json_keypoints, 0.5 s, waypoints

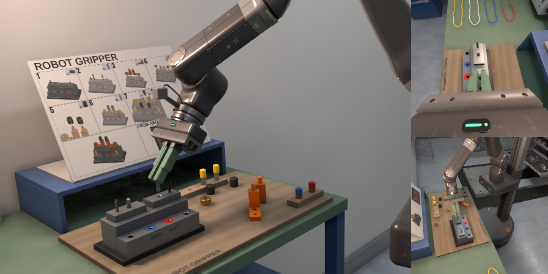R 587 279 995, 16 64 -75, 97 -24 0, 6. Base. Camera -28 998 1308, 55 -80 -25, -83 -55 -6
{"arm": {"points": [567.7, 202.5, 1085.4, 573.9, 282.2, 994.9, 599.5, 275.8, 994.9]}, "base": [0.0, 0.0, 0.000]}

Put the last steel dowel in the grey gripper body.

{"arm": {"points": [567.5, 202.5, 1081.4, 577.0, 281.4, 990.9, 596.4, 276.6, 990.9]}}
